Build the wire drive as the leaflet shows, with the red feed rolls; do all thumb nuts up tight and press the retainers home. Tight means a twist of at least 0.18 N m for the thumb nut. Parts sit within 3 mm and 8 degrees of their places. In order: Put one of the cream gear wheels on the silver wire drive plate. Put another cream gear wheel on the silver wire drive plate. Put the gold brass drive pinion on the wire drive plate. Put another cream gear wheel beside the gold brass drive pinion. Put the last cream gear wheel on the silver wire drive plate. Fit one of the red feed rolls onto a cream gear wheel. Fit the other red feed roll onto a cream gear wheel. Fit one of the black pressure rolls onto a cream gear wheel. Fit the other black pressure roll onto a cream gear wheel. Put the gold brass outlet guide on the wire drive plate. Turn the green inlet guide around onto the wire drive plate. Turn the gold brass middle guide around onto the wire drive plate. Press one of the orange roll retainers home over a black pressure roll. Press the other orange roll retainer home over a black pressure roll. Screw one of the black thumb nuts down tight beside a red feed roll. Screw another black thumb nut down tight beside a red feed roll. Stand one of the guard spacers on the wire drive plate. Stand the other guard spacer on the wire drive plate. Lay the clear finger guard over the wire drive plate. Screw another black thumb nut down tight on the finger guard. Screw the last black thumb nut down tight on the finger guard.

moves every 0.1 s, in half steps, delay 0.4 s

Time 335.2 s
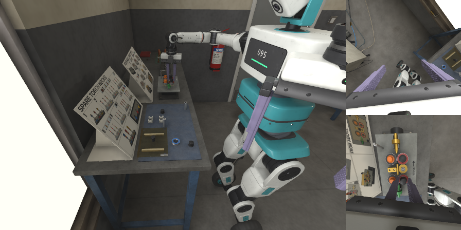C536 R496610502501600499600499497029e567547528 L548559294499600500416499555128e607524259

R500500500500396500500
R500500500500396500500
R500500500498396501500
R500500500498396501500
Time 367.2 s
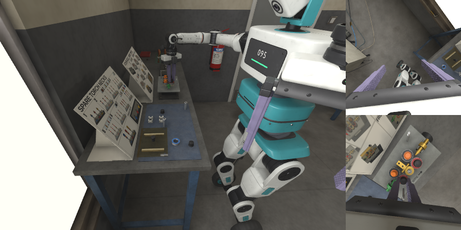C536 R496611502502600500589498545022e567548528 L548559294499600500416499555128e607524259

R500500500500578500500
R500502500500556500500
R500502500500540500500
R500502500500522500500
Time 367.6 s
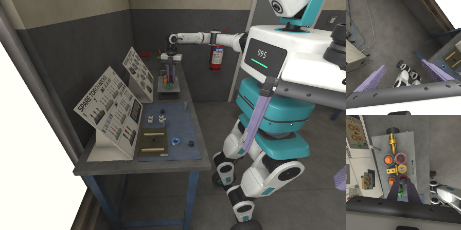C536 R496611502501600500595499470023e567548528 L548559294499600500416499555128e607524259

R500502500500508500500
hold
hold
R500502500500502500514
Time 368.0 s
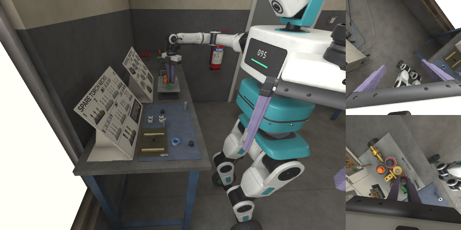C536 R496611502501600499573499432023e567549528 L548559294499600500416499555128e607524259

R500502500500502500507
hold
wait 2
R500498500
hold
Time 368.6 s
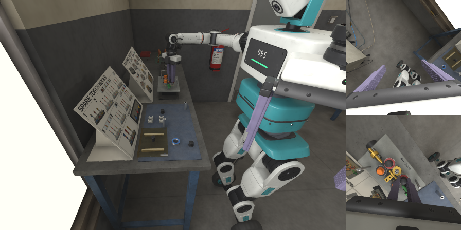C536 R496611502501600499571499430023e567549528 L548559294499600500416499555128e607524259

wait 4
R500494500
R500486500e498490501
R499474496500498500500
R498466488500496500500
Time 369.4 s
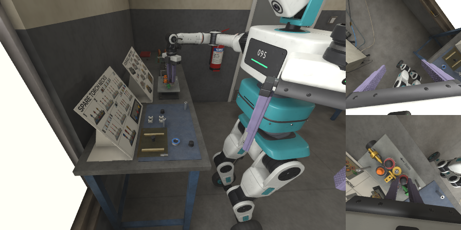C536 R496611502501600499571499429029e567549528 L548559294499600500416499555128e607524259

R500476474500486500500
R495490460500478500500
R494498448500472500500
R493500441500468500500
